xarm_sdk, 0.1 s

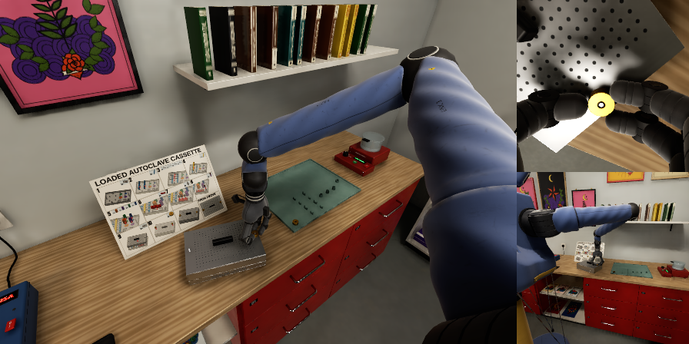R 649 -266 70, 0 0 -100, 57 -82 0, 17, tips 0 -25 158, 15 15 160, -15 14 161. Base. Camera 137 -44 753, 73 -34 -59, -42 -91 0
arm.set_servo_cartesian([648.5, -266.4, 70.4, -179.9, -0.1, 34.7])
arm.set_gripper_position(95)
arm.move_thumb(0.0, -25.1, 158.3)
arm.move_index(15.2, 15.3, 160.4)
arm.move_middle(-15.2, 13.7, 160.6)
base.move(0.0, 0.0, 0.0)

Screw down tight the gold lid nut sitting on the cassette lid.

arm.set_servo_cartesian([648.0, -265.6, 70.5, -179.9, -0.1, 34.7])
arm.set_gripper_position(1)
arm.move_thumb(0.0, -18.5, 155.9)
arm.move_index(15.2, 11.3, 157.5)
arm.move_middle(-15.2, 9.7, 157.7)
